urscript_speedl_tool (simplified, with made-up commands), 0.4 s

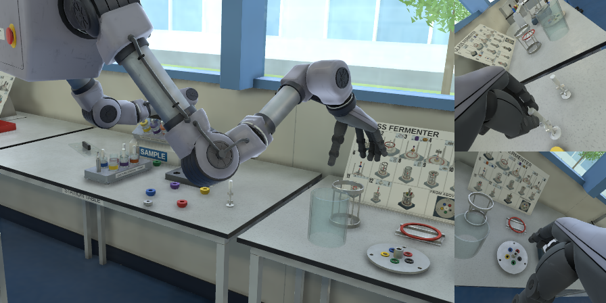R 299 321 1116, 0 100 0, 84 0 54, 96, tips 15 -12 123, 26 105 124, 5 106 125, -16 106 122, -40 102 103. L -40 497 1626, 8 100 -2, -96 8 25, 0, tips 14 -40 124, 22 -61 126, 5 -49 123, -12 -42 57, -27 -39 52. Base. Camera 1425, 1 27 96, 100 -3 0

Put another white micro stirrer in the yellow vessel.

right: speedl(in_tool([0.000, 0.000, 0.000, 0.00, 0.00, 0.00]), a=5)
right: rq_move(0)
right: set_thumb([0.000, 0.000, 0.000])
right: set_index([0.000, 0.000, 0.000])
right: set_middle([0.000, 0.000, 0.000])
right: set_ring([0.000, 0.000, 0.000])
right: set_little([0.000, 0.000, 0.000])
left: speedl(in_tool([-0.034, 0.197, -0.054, 0.04, 0.01, 0.00]), a=5)
left: rq_move(255)
left: set_thumb([0.000, 0.000, 0.000])
left: set_index([0.000, 0.000, 0.000])
left: set_middle([0.000, 0.000, 0.000])
left: set_ring([0.000, -0.003, -0.003])
left: set_little([-0.001, -0.003, -0.003])
set_base([0.000, 0.000, 0.000])
